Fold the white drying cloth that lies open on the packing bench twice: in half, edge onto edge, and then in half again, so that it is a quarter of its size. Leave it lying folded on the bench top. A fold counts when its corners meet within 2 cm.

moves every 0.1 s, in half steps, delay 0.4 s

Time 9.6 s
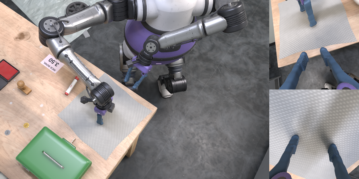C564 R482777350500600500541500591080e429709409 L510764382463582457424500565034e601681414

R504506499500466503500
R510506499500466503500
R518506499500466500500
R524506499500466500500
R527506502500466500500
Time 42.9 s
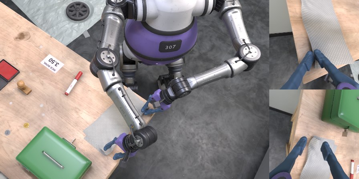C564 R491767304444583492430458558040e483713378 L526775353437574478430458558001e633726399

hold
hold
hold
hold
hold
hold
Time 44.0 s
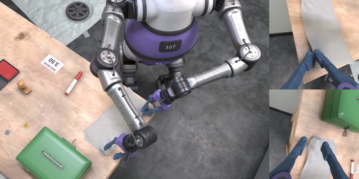C564 R491767304444583492430458558040e483713378 L526775353437574478430458558002e633726399

hold
hold
hold
hold
R470500523496500496482e440476515
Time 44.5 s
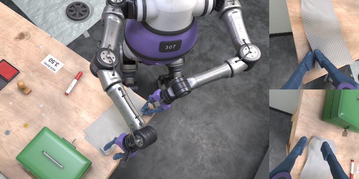C564 R491767304444583492430458558040e483713378 L526775353437574478430458558002e633726399

R439500546492500491500
R426500556491500487500
R433500552491500487500
R436502549492502488500
R440504548492502488500 L500500500
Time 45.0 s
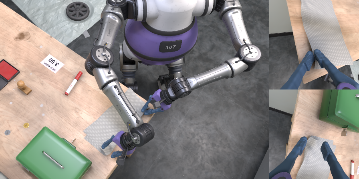C564 R486767308445583490429461559038e478711379 L526775353436574478430457558002e633726399

R442506543493502490500
R446508542493502490500
R448510541492500491500e437508553
R454512535493500493500e447510549
R471508522497502494500e471504530
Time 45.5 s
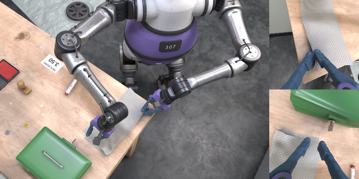C564 R469767321455588482426475562022e447708392 L526775353436574478430457558002e633726399

Re491504508
hold
hold
R500502500
hold
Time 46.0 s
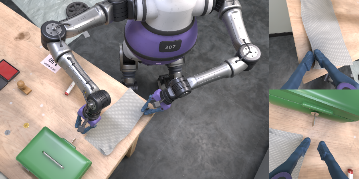C564 R458770330461589478425483564022e432710405 L526775353437574478430458558002e633726399

hold
hold
hold
hold
hold
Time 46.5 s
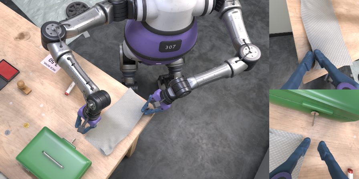C564 R458770330461590478425483564022e432711405 L526775353437574478430458558002e633726399

hold
hold
hold
hold
hold
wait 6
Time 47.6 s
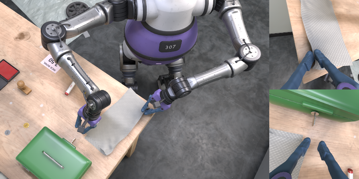C564 R458770330461590478425483564022e432711405 L526775353437574478430457558002e633726399

hold
hold
hold
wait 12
R498518507
R497534514
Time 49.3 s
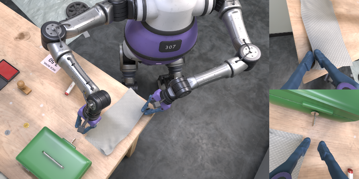C564 R458770330461590478425483564022e432711405 L526775353437574478430458558002e633726399

R495534510
R497522503
R500510500
hold
hold
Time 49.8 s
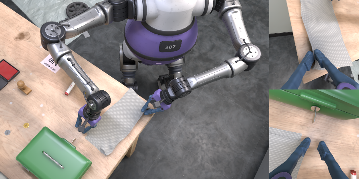C564 R457774332461590478425483564022e431712406 L526775353437574478430458558002e633726399

hold
R499508496
R497506491
R496506487
R496506484
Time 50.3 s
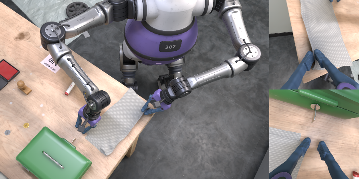C564 R457775331461589478425484564021e430713406 L526775353437574478430458558002e633726399

R498506483
R499506482
R502506484
R503506486
R505506487
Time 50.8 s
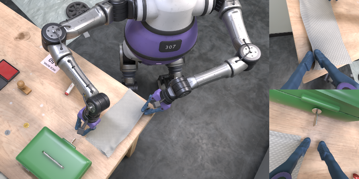C564 R457775329461590478425483564022e431713405 L526775353437574478430458558002e633726399

R506506486
R506506489
R506506492
R504506496
hold
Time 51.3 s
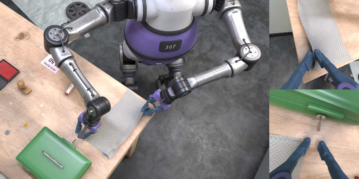C564 R458775325461590478425483564021e434713402 L526775353437574478430458558002e633726399

hold
hold
hold
hold
hold
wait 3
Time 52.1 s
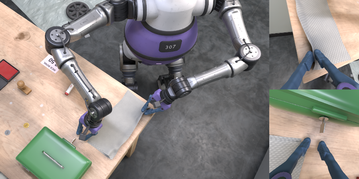C564 R459775324461589478425483564021e435713401 L526775353437574478430458558002e633726399

hold
hold
hold
hold
hold
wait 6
